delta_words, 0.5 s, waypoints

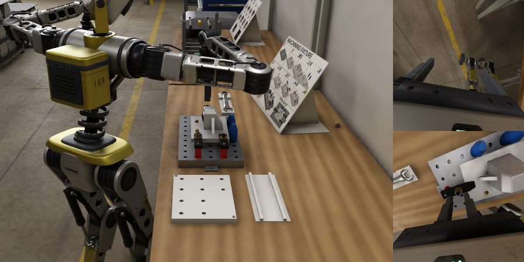R 50 560 1558, 0 100 0, -9 0 -100, 27. L -427 508 1876, 0 100 0, 85 0 -53, 110. Base. Camera 690, 1 41 91, 100 -2 0

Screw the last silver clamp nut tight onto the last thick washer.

R down 1 tipaway 0 L right 1 B500500531
